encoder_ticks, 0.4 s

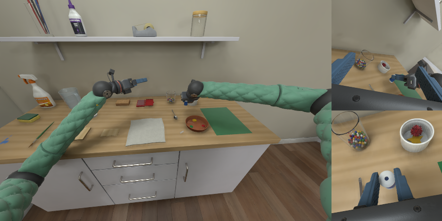R joints 95 52 -97 115 -130 68 72, 847 -220 1016, 69 1 -72, 1 -100 -1, 27. L joints 46 38 -31 119 -122 42 35, 807 92 1176, 66 -75 -7, -65 -62 44, 110. Torso joints 630. Camera 151 -8 1408, 83 -7 -56, -9 -100 0
3129,2640,945,3354,569,2817,2868,27,2577,2486,1693,3408,656,2528,2450,110,630

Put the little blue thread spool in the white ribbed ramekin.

3135,2628,946,3253,575,2824,2869,19,2579,2485,1693,3408,656,2530,2452,110,627
